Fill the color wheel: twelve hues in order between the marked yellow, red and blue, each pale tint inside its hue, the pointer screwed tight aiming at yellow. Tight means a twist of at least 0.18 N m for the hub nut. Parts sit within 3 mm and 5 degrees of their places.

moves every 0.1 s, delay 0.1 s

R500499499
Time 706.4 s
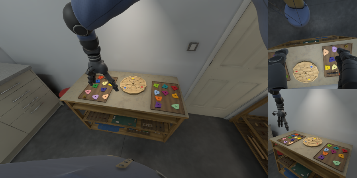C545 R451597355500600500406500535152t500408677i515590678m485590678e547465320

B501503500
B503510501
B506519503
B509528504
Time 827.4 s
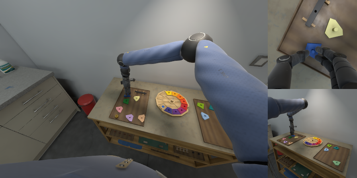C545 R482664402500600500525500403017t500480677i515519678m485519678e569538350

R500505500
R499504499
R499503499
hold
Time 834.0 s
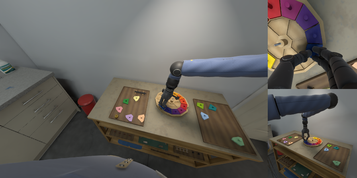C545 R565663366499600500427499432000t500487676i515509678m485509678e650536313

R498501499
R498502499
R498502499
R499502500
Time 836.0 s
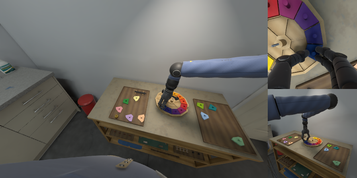C545 R565664366499600500427499432017t500479676i515519678m485519678e650536313

R500487499
R501482500500501500500
R504477500500502500500
R511476499500504500500
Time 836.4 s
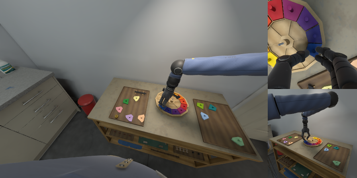C545 R567657366499600500426499433017t500480676i515519678m485519678e651532311

R522479498500507500500
R533484498500510500500e520492476
R540490498500512500500e522495474
R543495498500513499500
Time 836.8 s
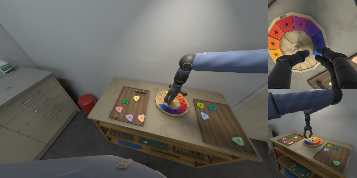C545 R578651365499600500419499442017t500480676i515519678m485519678e657529304

R545497498500514499500e522501473
R546499498499515500500e517490473
R546500499500515500500e515488474
R545500498500514499500e517498474
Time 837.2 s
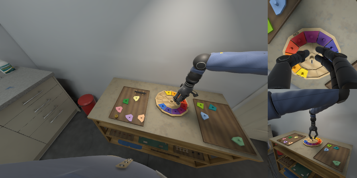C545 R598650365499600500408499461017t500480676i515519678m485519678e666526292

R546499497500514499500e519505474
R547498497500515499500e518505474
R547497498500515499500e515504476
R546498499500515499500e513506478
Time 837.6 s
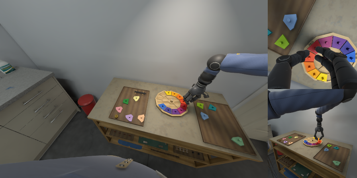C545 R621651364499600500401499485017t500480676i515519678m485519678e675526278

R546498500500515500500e512506479
R547498499500514500500e511506480
R548498499500514499500e510506481
R548497498500515499500e509505483
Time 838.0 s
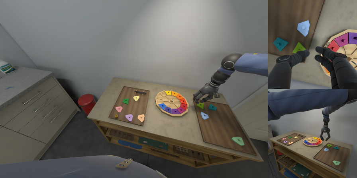C545 R643650364499600500400499507017t500480676i515519678m485519678e680527269

R547496497500515499500
R546498497500514499500
R544502498500514499500
R542505498500513499500e504507492
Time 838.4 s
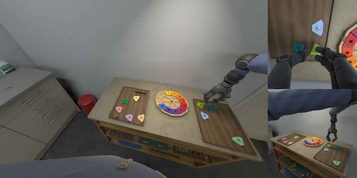C545 R663650364499600500404499529017t500480676i515519678m485519678e683531262

R539508498500512499500e503507495
R530512498501510499500
R518517498501506499500
R507519498500503499500
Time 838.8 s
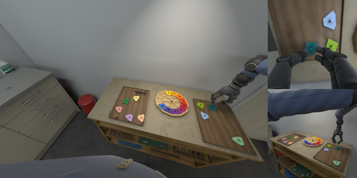C545 R677656363499600500409499542017t500480676i515519678m485519678e685534260

R501515499
R498511500
R498506500
R499502499
